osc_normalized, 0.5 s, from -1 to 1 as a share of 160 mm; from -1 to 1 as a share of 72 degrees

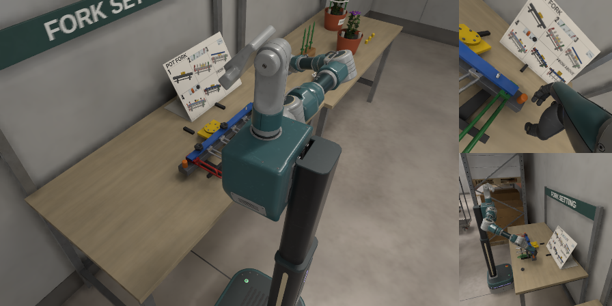R 360 -660 114, 0 0 -100, 100 -2 0, 45, tips 15 17 125, 24 77 125, 6 77 125, -10 41 66, -22 40 59. Base. Camera -217 601 1074, 38 -61 -70, -85 -53 0

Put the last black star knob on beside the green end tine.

[-0.578, -0.223, -0.277, 0.000, -0.003, 0.096, -0.06, -0.001, -0.012, 0.000, 0.000, 0.013, 0.000, 0.000, 0.006, 0.000, 0.000, 0.000, 0.000, 0.000, 0.000, 0.000, 0.000, 0.000, 0.000]
